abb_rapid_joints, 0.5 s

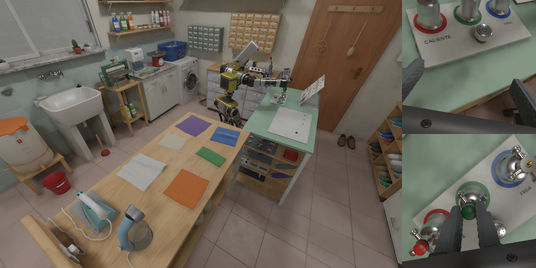R joints 94 49 -87 82 -101 104 123, 508 -350 983, -1 -26 -97, -100 4 0, 18. L joints 85 5 -93 56 -48 54 116, 519 -142 952, -11 -77 -63, -99 14 0, 110. Torso joints 388. Base. Camera -1332 -1322 1797, 44 64 -63, 83 -56 1
T_ROB_R: MoveAbsJ [93.6,49.4,-87.3,82.1,-101.1,104.1,122.7], vmax, fine, tool0;
T_ROB_R: g_MoveTo 18.0;
T_ROB_L: MoveAbsJ [84.5,5.0,-92.5,55.8,-48.2,54.1,115.6], vmax, fine, tool0;
T_ROB_L: g_MoveTo 110.0;
Set_torso [388.0];
Set_base [0.0,0.0,0.0];

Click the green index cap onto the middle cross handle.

T_ROB_R: MoveAbsJ [92.9,49.3,-87.4,82.2,-101.3,103.4,123.0], vmax, fine, tool0;
T_ROB_R: g_MoveTo 12.3;
